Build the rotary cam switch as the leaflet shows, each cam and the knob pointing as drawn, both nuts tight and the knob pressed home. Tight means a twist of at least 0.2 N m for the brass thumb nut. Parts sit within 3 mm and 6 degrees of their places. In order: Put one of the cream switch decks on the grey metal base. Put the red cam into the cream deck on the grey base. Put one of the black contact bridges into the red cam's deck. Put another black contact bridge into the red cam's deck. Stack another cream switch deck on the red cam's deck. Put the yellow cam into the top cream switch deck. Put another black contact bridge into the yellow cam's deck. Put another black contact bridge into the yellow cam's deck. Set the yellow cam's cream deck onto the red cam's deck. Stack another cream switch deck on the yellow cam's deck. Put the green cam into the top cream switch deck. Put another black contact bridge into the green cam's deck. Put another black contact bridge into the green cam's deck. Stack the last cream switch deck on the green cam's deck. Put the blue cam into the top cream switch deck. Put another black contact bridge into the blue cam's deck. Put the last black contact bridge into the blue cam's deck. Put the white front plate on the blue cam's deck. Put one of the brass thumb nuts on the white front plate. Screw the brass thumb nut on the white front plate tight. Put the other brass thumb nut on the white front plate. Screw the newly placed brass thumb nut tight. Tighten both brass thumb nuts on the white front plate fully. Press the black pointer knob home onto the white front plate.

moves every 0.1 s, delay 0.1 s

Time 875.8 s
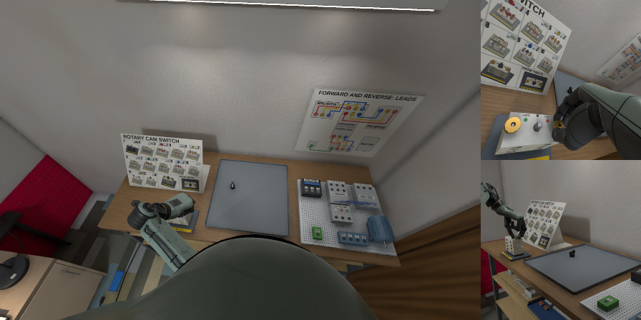C552 R432708340499600502564500577012t520541648i531571650m508572650r487551568e481662258

R499501499499511500500
R499501499499511500500
R499501500499511500500
R499501500500510500500
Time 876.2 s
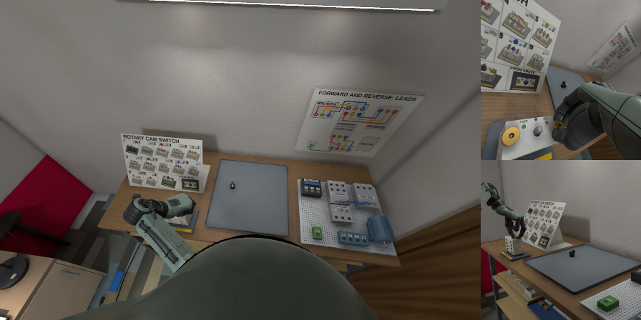C552 R432708340499600501577500564012t520541648i531572650m508572650r487551568e476661262

R499501500500510500500
R499501500499510500500
R499501500499509500500
hold
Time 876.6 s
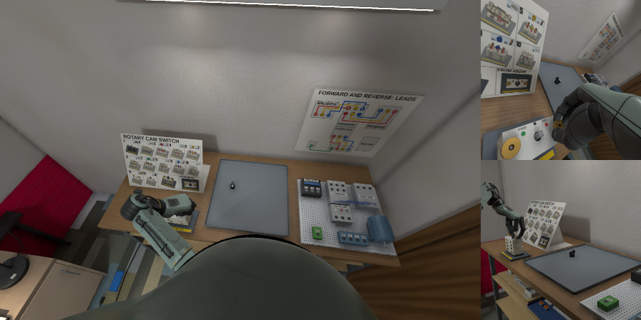C552 R432708340499600502586500551012t520541648i531571650m508572650r487551568e473659265

hold
hold
hold
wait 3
Rt501511496m500493497
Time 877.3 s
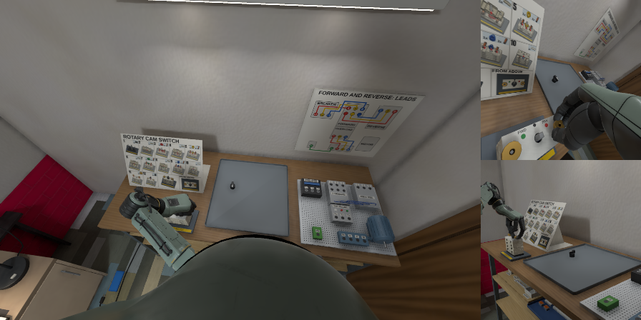C552 R432708340499600501588500548012t520541648i531571650m508572649r487551568e472659266

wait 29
Rt500511497
Rt500507498i499495498m500496498
Rt500501500i500499500m500499500
Rt500499500i500501500m500501500
hold
Rt500499500i500501500m500501500
Rt500499500i500501500m500501500
Rt500496500i500504500m500504500
Rt500493500i499507500m500508500r500498505
Ri499508500m500508500r500499506
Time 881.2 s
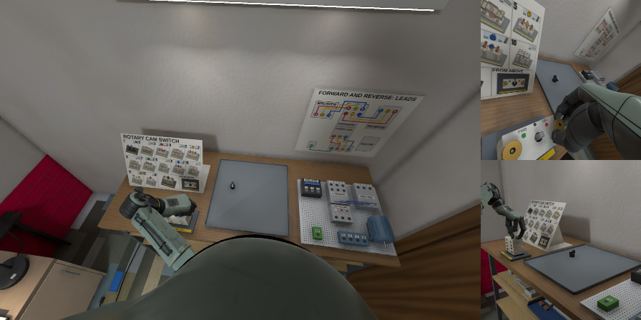C552 R432709340499600501588500548020t519537648i531576650m508576650r487551568e472659266

Ri500504500m500505500r500499507
Rm500501500r500499507
Rt500499501i500499500m500499500
Rr500499504
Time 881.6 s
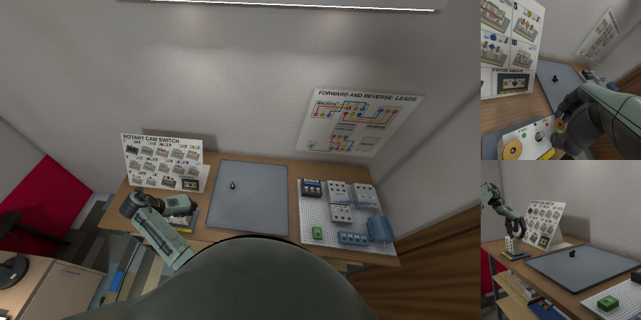C552 R432709340499600501588500548031t519532648i531581650m508582650r487549577e472659266

hold
hold
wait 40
R500500500500496500500
R500500500500490500500
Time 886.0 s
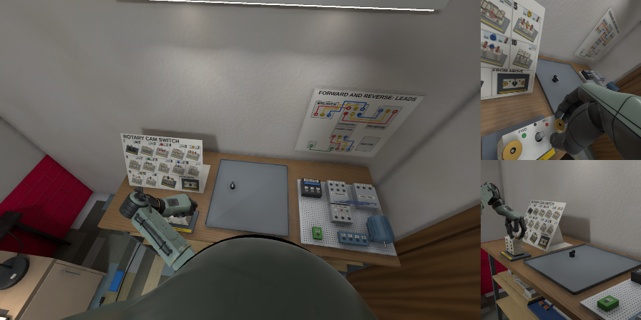C552 R432709340499600501587500550031t519531649i531581650m508581650r487549579e472659265

R501499499500488500500
R501499499500488500500
R501500500500487500500
R500500500500486500500
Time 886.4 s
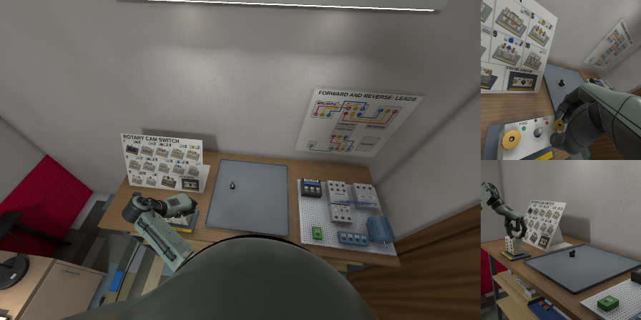C552 R432708340499600501577501564031t519531649i531581650m508581650r487549579e475660263

R500500499500486500500
R500500499501486500500
R500500499501486500500
R501500499500485500500
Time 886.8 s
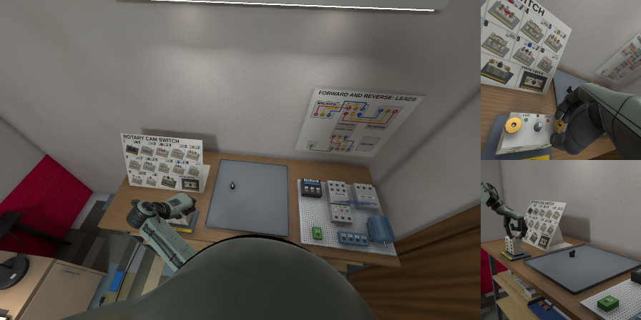C552 R432708340499600501561500579031t519531649i531581650m508581650r487549579e481662258

R501499500500485501500
R500500500500485501500
R500500500500484500500
R500500500500484500500
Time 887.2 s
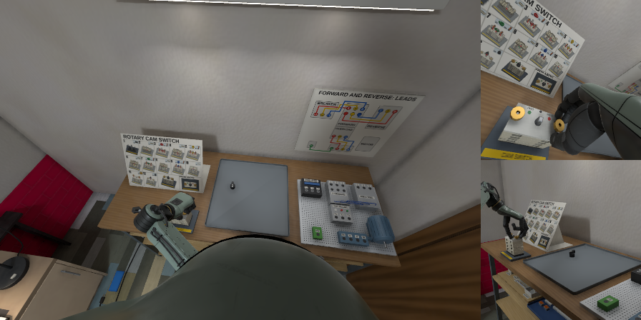C552 R432708340499600500541501591031t519531649i531581650m508581650r487549579e486663254

R500499500501484501500
R501500499501483500500
R501500499500483500500
R501500500500483501500
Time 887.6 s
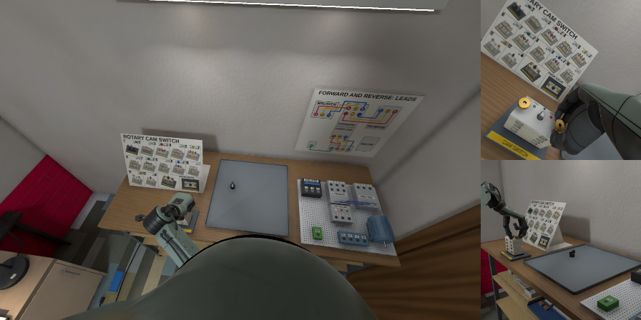C552 R432708340499600500516500599031t519531649i531581650m508581650r487549579e491664250

R501499501500483501500
R501500500500483500500
R500500500500482500500
R501500499500482500500
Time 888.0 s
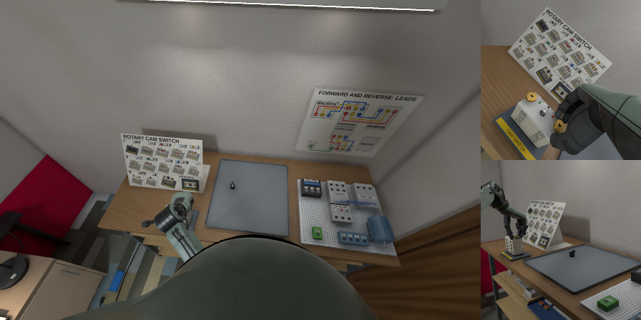C552 R432708340499600499489501599031t519531649i531581650m508581650r487549579e495664247

R501500499500483501500
R500500500500482501500
R500500500500482500500
R501500500500482500500
